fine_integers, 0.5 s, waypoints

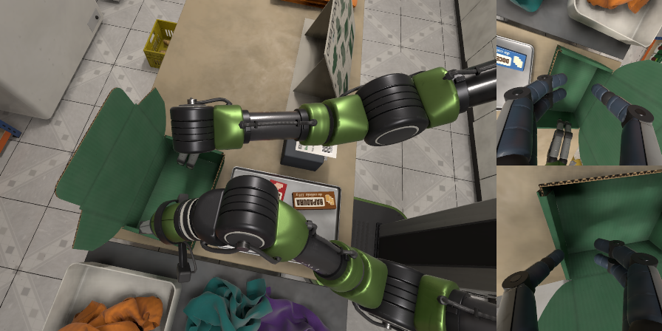R 759 -24 109, 24 12 -96, 5 99 14, 40, tips 0 -29 146, 12 28 147, -12 28 147. L 716 176 202, 29 7 -95, 92 27 30, 33, tips 0 26 145, 12 -24 147, -12 -25 147. Base. Camera 590 201 727, 3 -34 -94, -97 -24 5
75854,-2434,10916,941,28906,1934,4019,0,-2928,14567,1151,2818,14662,-1151,2784,14666,71589,17642,20236,17553,23394,3427,3307,0,2557,14536,1152,-2436,14653,-1151,-2485,14699,0,0,0

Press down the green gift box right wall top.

75953,-2511,9402,942,28905,1933,4037,0,-2978,14557,1152,2840,14649,-1152,2819,14602,71555,17634,20260,17551,23393,3425,3351,0,2550,14540,1151,-2394,14650,-1152,-2437,14692,-6,1,0
